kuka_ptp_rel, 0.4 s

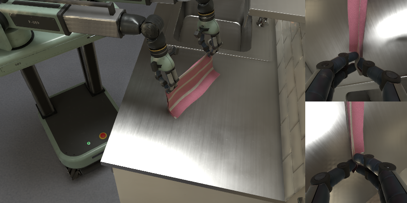R joints -39 99 179 -8 -80 23, 594 223 1022, 33 9 -94, 91 25 34, 0, tips 0 -9 146, 12 4 147, -12 5 147. L joints 35 100 81 7 -83 -20, 527 474 1022, 31 7 -95, -91 -26 -32, 0, tips 0 8 146, 12 -4 148, -12 -5 147. Torso joints 653. Camera 1126 -200 1836, -50 33 -80, 54 84 2

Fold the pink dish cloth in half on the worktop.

R: PTP_REL {A1 -2.46, A2 -4.15, A3 -54.8, A4 -1.72, A5 5.02, A6 3.33}
L: PTP_REL {A1 2.96, A2 -4.75, A3 -51.0, A4 2.28, A5 4.29, A6 -3.92}
L: GRIP(0.5)
